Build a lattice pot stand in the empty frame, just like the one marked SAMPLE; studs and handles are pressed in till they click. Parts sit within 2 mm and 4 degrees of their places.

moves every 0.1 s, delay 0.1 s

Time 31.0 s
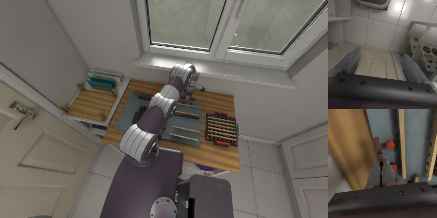C558 R547696394500600501478501402008e521591348 L387661209500600500482500402094e423546199 E420558

R463493469
R459494467
R458495467
R458496467
R459497467
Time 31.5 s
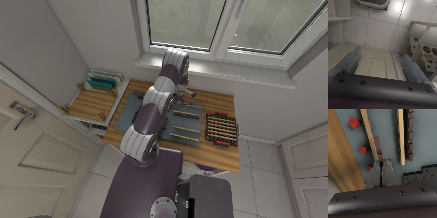C558 R527693378500600501478501402008e512574346 L387662209500600500482500402094e423546199 E420558

R459499467
R459501467
R459502468
R459503468
R459503468
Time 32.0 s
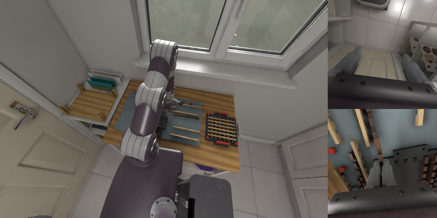C558 R506694362500600501478501402008e500568347 L387662209500600500482500402094e423546199 E420558

R460503468
R466503472
R472503478
R482505485
R491505491
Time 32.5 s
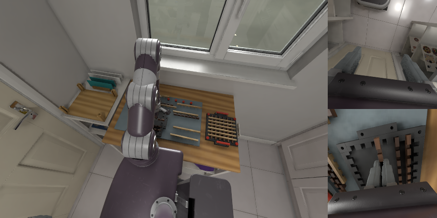C558 R488696348500600500478500402008e487569349 L387662210500600500482500402094e424546199 E420558

R497502496
hold
hold
hold
hold
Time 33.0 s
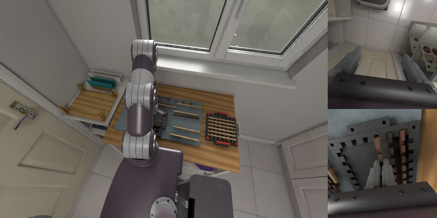C558 R486697347500600500478500402008e487570350 L387662210500600500482500402094e424546199 E420558

hold
R501500499
hold
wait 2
R500503499501499501500
R499507500501499503500
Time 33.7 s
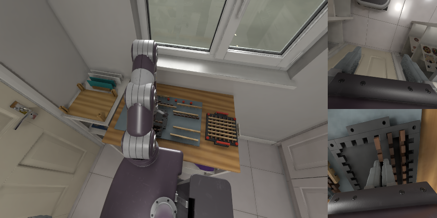C558 R486698347499600500479500402008e487571350 L387662210500600500482500402094e424546199 E420558

R499508500501500504500
R501507499
R503504498
R505501498
R504501498500500498500
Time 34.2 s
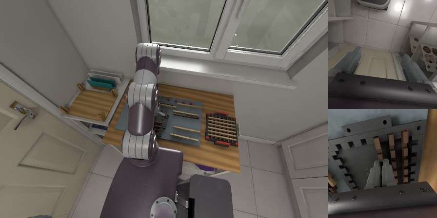C558 R487701346496600501479500402008e490574351 L387662209500600500482500402094e424546199 E420558

R502503498499500496500e493503498 Le499500500
R500503499
R499502499499500498500
hold
hold
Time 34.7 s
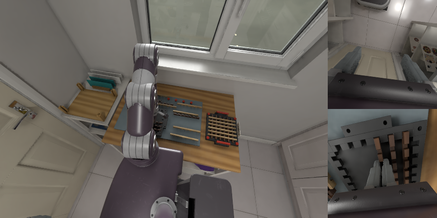C558 R487701346500600500479500402008e487574351 L387661210500600500482500402094e423545199 E420558

hold
R499499499500500500514
R500499499500500500510
hold
hold
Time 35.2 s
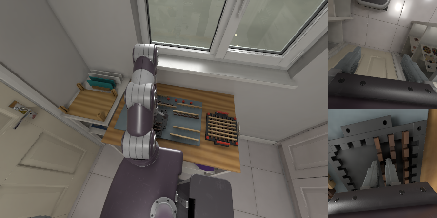C558 R487701346500600500479500402018e487574351 L387661210500600500482500402094e423545199 E420558

R500498499
R500492500
R499485502500500500497
R495484512500500500507
R490487524
R486491536
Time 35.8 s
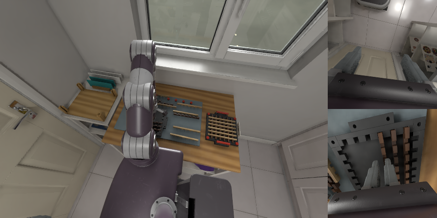C558 R484696352500600500479500402015e484569349 L387661210500600500482500402094e423545199 E420558

R483495543
R482496545
R481497545
R481498544
R481500544
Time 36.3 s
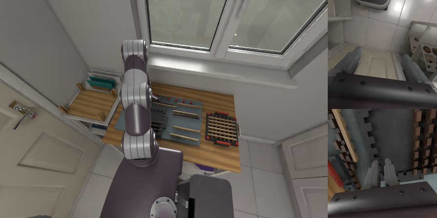C558 R475694376501600499479499402015e477572351 L387661209500600500482500402094e423545199 E420558

R482502544
R482504543
R484506538
R487507530
R492506519
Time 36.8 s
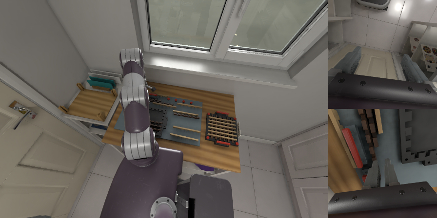C558 R466697397501600499479499402015e472584355 L387661209500600500482500402094e424545199 E420558

R496505509
R499502503
hold
hold
hold
hold
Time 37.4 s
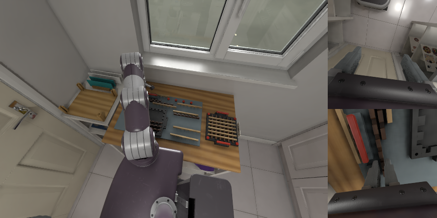C558 R464699400500600500479500402015e471587356 L387661209500600500482500402094e423545199 E420558

R500490499
R502483498
R510485496
R519493495
R527498494
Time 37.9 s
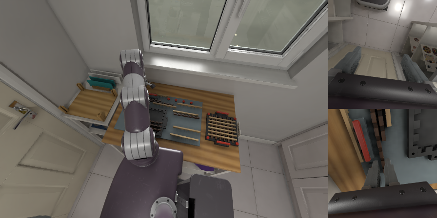C558 R468694399500600500479500402015e474582355 L388661209500600500482500402094e424545199 E420558

R532499494
R530499494
R524500495
R515508495
R508515496
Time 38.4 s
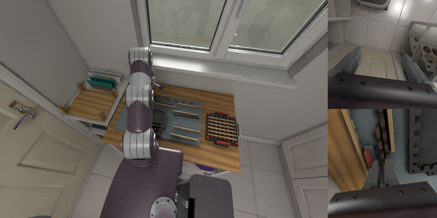C558 R481695396500600500479500402015e482581356 L387661209500600500482500402094e423545199 E420558

R503512498
hold
R501499500501500500500
R501498499
hold
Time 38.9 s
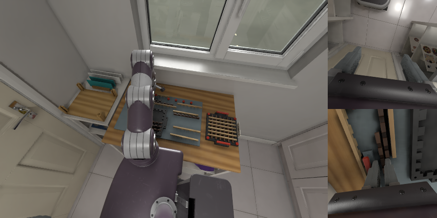C558 R482698396500600500479500402015e482584356 L387661209500600500482500402094e423545199 E420558

R500497499
R500490499
R498483499500500500503
R487486501
R476496503
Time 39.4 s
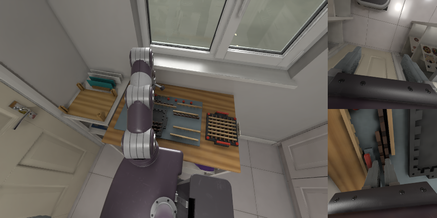C558 R480694396500600501479501402018e480580355 L387661209500600500482500402094e423545199 E420558

R477508504500500500495
R486518502
R495520501
R499517499
R501510498
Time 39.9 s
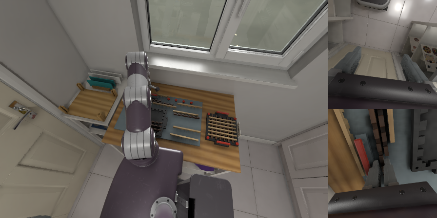C558 R473702398500600500479500402013e476588357 L387661209500600500482500402094e423545199 E420558

R501504499
hold
hold
R501499499500500500487
hold
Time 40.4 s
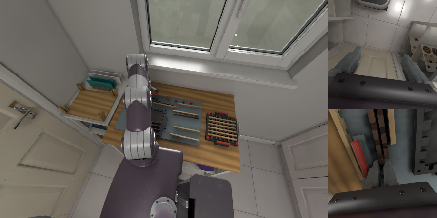C558 R473703398500600500479500402008e476589357 L387661209500600500482500402094e423545199 E420558

hold
hold
R501497499
R501487499
R501477498
R501476487
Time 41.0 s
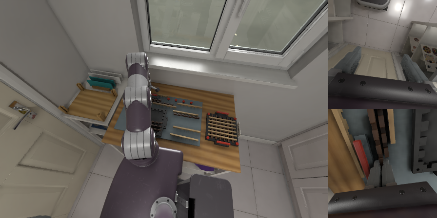C558 R473698398500600501479501402008e476585356 L387661209500600500482500402094e423545199 E420558

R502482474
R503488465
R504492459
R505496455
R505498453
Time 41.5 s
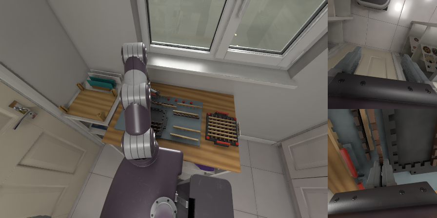C558 R475693380500600501479501402008e477572351 L387661209500600500482500402094e423545199 E420558

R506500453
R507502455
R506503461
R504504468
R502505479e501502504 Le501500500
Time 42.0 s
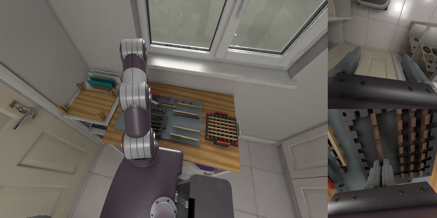C558 R477694358500600501479501402008e478568348 L387661210500600500482500402094e423545199 E420558

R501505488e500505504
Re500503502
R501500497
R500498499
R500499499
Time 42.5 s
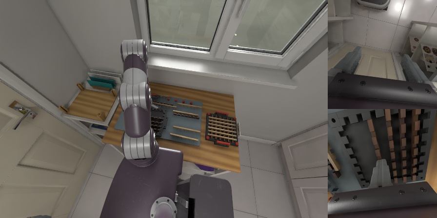C558 R477696356500600500479500402000e478569348 L387661209500600500482500402094e424545199 E420558

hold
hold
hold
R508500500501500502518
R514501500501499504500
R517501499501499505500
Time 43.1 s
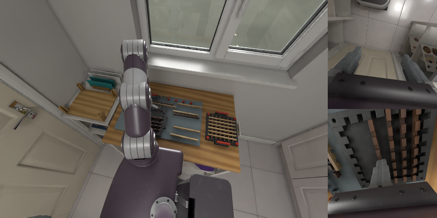C558 R479696356499600501479501402017e482569350 L388661210500600500482500402094e424545199 E420558

R514501499500499504500
hold
hold
hold
hold
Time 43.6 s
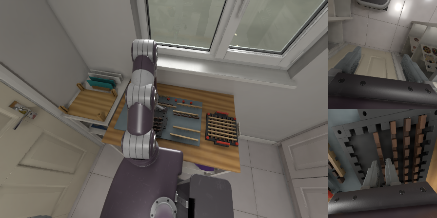C558 R483697356494600501480500402018e486570350 L387661209500600500482500402094e424545199 E420558

R500506500
R500512500500499501500
R500510500
R500504500
R500500500501500500500
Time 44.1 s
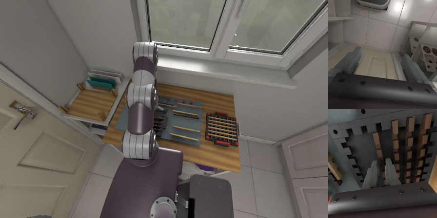C558 R483701356494600501481500402018e487574352 L387661209500600500482500402094e424545199 E420558

hold
hold
R501500499500500500482
hold
hold
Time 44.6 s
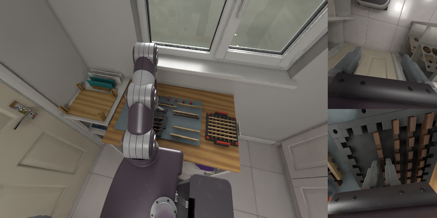C558 R483701356494600501481500402008e487574352 L387661210500600500482500402094e424545199 E420558

R500499499
hold
R500495499
R500490499500500499500
R502488498500500498500
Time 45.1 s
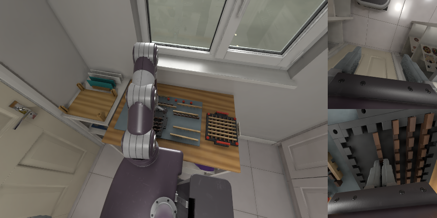C558 R483700356494600501481500402008e486572351 L387661209500600500482500402094e424545199 E420558

R505488496499501497500
R508492494499502496500
R509497493499501496500e500498495
R506500494
hold
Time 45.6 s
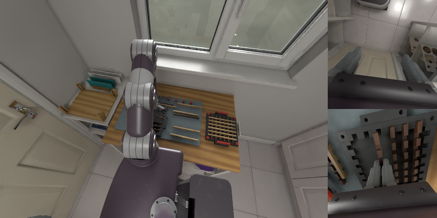C558 R486696354499600500480500402008e486569349 L387661210500600500482500402094e424545199 E420558

hold
hold
R498503499501501502500
R497506499501501503500
R497508499501500503500
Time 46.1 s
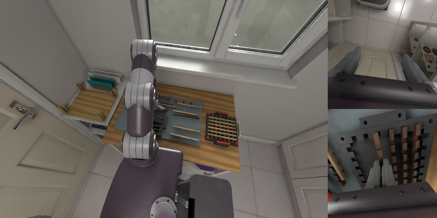C558 R486697354498600500479500402008e487571350 L387661210500600500482500402094e424545199 E420558

R500506498501500502500
R503503498
R505501497
R504503497499500499500
R502504498499500497500
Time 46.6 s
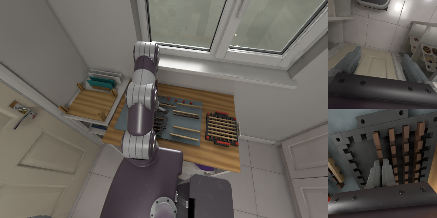C558 R486699354496600502479501402008e488572351 L387661210500600500482500402094e424545199 E420558

R501505498
R499504499
R499503499500500500500
Re497505492
Re498505493
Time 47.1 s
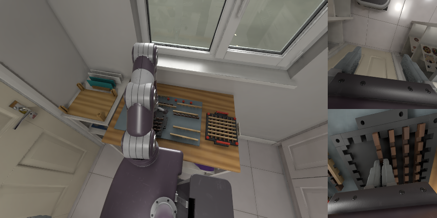C558 R486700354499600501479501402008e486573351 L387661210500600500482500402094e423545199 E420558

hold
R499503499
hold
hold
R499492498
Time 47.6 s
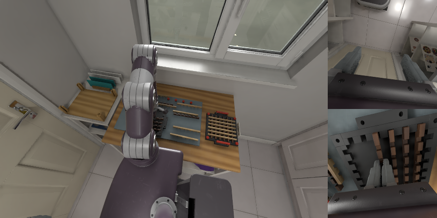C558 R486700354500600500479500402008e486573349 L387661210500600500482500402094e423545199 E420558

R499483498
R500485499
R501495499
hold
hold
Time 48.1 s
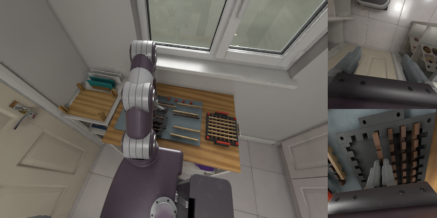C558 R486696354499600500479500402008e486569347 L387661210500600500482500402094e424545199 E420558

hold
hold
hold
hold
R501501501501500502500
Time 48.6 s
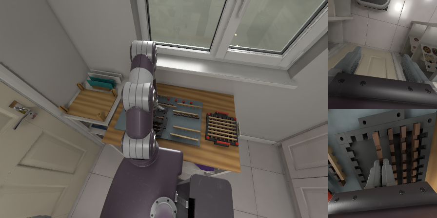C558 R486696354499600500479500402008e486569347 L387661210500600500482500402094e424545199 E420558

R499504500501500505500
R498507498501500507500
R499507498501501506500
R500505498
R503502497
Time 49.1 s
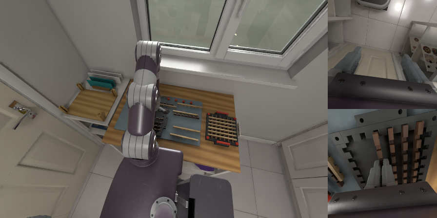C558 R486699354491600501479500402008e491572351 L387661209500600500482500402094e424545199 E420558

R504501498
R503502498500500498500 L500500499
R502504498499500496500
R501503499
R499502499499500498500
